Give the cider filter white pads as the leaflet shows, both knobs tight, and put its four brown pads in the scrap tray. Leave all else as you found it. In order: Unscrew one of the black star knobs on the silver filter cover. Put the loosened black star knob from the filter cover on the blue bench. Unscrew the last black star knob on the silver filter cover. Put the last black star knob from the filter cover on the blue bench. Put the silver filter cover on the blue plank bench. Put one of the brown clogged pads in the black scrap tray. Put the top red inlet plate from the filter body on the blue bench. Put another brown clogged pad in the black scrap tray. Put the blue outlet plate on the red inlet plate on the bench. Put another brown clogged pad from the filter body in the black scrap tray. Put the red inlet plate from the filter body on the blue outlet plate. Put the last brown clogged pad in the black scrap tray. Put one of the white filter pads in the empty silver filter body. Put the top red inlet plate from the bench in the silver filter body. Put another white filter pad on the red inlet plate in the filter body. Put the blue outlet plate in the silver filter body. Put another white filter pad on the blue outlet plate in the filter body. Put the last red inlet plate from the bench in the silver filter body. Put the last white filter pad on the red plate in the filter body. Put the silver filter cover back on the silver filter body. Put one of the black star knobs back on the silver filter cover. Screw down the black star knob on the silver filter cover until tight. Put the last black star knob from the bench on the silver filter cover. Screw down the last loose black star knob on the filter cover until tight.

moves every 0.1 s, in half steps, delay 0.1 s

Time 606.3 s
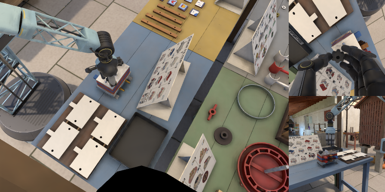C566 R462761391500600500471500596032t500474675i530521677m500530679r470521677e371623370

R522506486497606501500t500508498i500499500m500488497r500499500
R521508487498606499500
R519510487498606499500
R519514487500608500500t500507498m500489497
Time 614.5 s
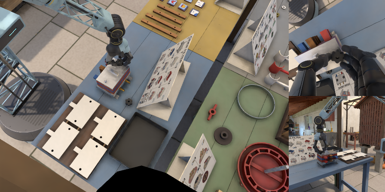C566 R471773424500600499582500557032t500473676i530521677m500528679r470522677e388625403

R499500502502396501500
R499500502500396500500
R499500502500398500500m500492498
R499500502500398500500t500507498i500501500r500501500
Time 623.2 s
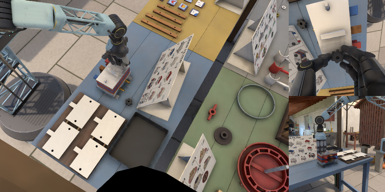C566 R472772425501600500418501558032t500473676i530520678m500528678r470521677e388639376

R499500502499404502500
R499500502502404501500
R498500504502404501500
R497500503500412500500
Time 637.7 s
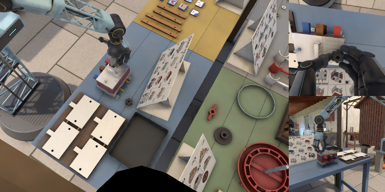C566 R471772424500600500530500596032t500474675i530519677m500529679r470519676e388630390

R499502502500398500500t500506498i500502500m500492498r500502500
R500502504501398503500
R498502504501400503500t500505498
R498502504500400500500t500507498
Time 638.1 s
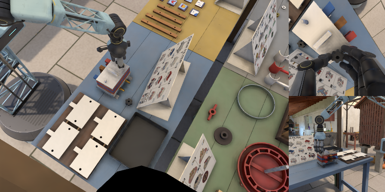C566 R471771424500600500459500591032t500473675i530521677m500528679r470521677e388635381

R499502502500400500500t500509497i500499500m500491497r500499500e501534454
R499502502500402500500t500510497i500498500m500490497
R499502502502404501500t500511497r500498500
R497500503500404500500m500489497
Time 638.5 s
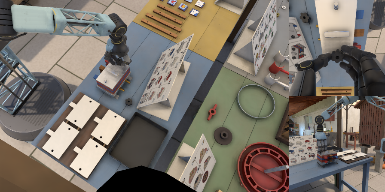C566 R472771425500600500410500544032t500474675i530520677m500528678r470520676e388641372

R497502503500404500500
R497502503500404500500t500509497
R497502501499410502500t500508498i500501500m500490498r500501500e502536466
R497502501499438502500t500507498m500491498
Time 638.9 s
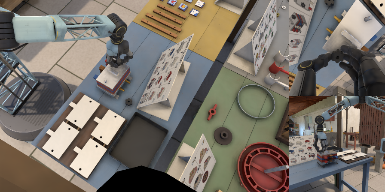C566 R472771425501600500402501478031t500474675i530519677m500528678r470519676e388648366

hold
hold
hold
R497500501t500504499m500495499
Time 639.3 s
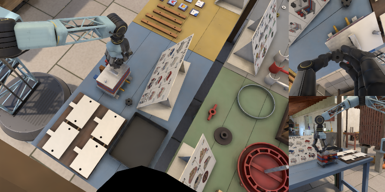C566 R472771425500600500408500460032t500474675i530520677m500529679r470520677e388649364

R497498501t500501500m500499500
R497494501t500499500m500501500
R498490499500506500500i500501500r500501500
R498488499500538500500t500499500i500502500m500501500r500502500
R498488499500572500500m500501500
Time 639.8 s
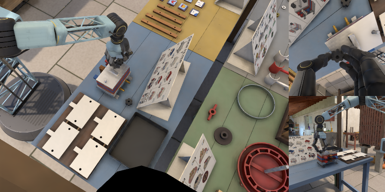C566 R472770425500600500407500463035t500472676i530520677m500530679r470521677e388647365

R500490500500592500500t500496499i500505500m500505499r500505500
R499494497500596500500t500491499i500511501m500508499r500511501
R499500497500596500500t500488499i500513501m500509499r500513501e497460545
R499500497500596500500t500492500i500511501m500505500r500511501e496454557
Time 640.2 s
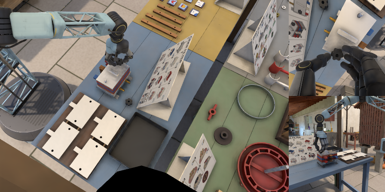C566 R471769425500600500403500526046t500466675i530527677m500536678r470528677e387639373

R500498500500598500500t500497501m500500499
R498498499500598500500m500497500
R499500497500598500500
R498500499500598500500i500501500
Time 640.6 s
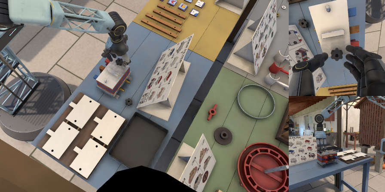C566 R471769425500600500442500581053t500461676i530536678m500537678r470536678e387632383

R497498501500600500500
R498498499500602500500
R498500499500604500500
R500500500500604500500
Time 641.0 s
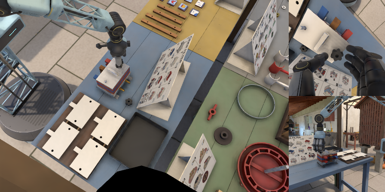C566 R471769424500600500509500600052t500461676i530536678m500536678r470536678e386627393

R497500501499602502500
R497498501500602500500
R497500501500604500500
R499500502500606500500
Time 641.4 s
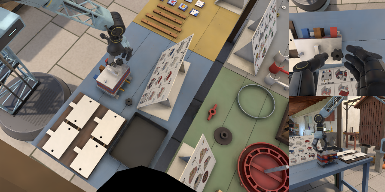C566 R470769425500600500573500568052t500461676i530536678m500536678r470536678e386623404

R501500503500606500500
R499504502500606500500e503492547
R497508501500606500500
R500510500500608500500
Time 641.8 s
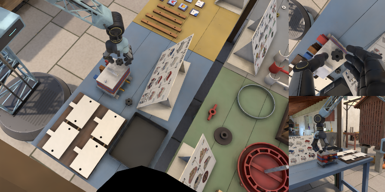C566 R470769425500600500600500500052t500461676i530536678m500536678r470536678e387621413

R502510501500606500500
R502506501500578500500
R500502500500536500500
hold
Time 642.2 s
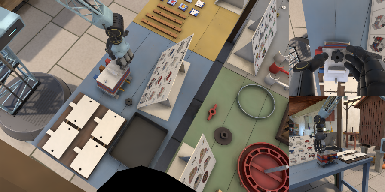C566 R471771425500600501580500441052t500461676i530536678m500536678r470536678e387622421

hold
Rt500503500i500498500m500498500r500498500
R500502500t500507500i500494500m500494500r500495500
R498504499t500510500i500491500m500491500r500491500
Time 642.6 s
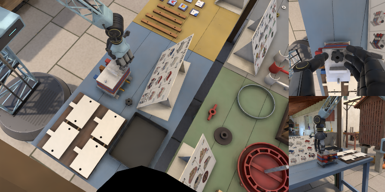C566 R471771425500600501580500440048t500463676i530535678m500535678r470534678e387622421

R498504499500494500500t500511500i500489500m500489500r500489500
R498502499500458500500t500503499i500499500m500499500r500499500
R498500499500418500500t500503499i500501500m500499499r500501500
R498500499500394500500t500505497i500501499m500496498r500501499
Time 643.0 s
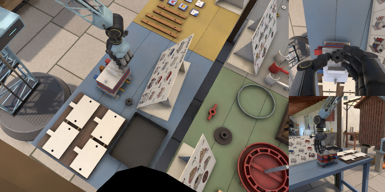C566 R470772425500600500590500456037t500470676i530527678m500531679r470527678e387622420

R500500500500388500500t500507497i500498499
R500500500500390500500t500508498i500495499m500492499r500496499
R501498498500392500500
R501498498500394500500
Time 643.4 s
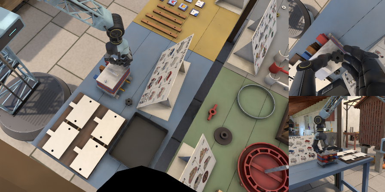C566 R470772425500600500592500540034t500473675i530525677m500530678r470526677e387624407

R501500498500396500500m500492498r500498500
R500500500500396500500t500507498i500499500m500492498r500498500e502520442
R502500501500394500500t500508498i500499500
R502500501500394500500m500492498
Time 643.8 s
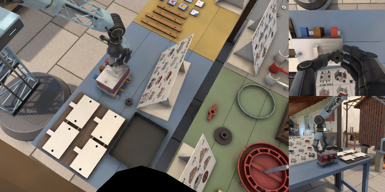C566 R471772424500600500540500591033t500473675i530524677m500529678r470524677e387627396

R502500501500396500500i500499500r500499500
R502500501500398500500
R502500501502400501500m500492498
R501500503502400501500i500499500m500492498r500499500
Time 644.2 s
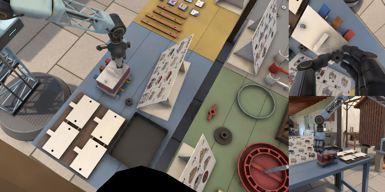C566 R471772424500600500470500595032t500473675i530523677m500529678r470523677e388632386

R501500503500400500500t500508498
R501500503500400500500
R498500504500402500500m500491498
R498500504500402500500
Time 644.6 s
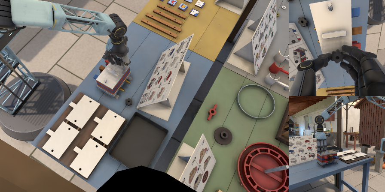C566 R472771424500600500420500560032t500473675i530522677m500529678r470522677e388636380

R498500504500404500500t500508498e501532459
R498498504500408500500i500499500r500499500
R497490501500438500500
R497478501500472500500
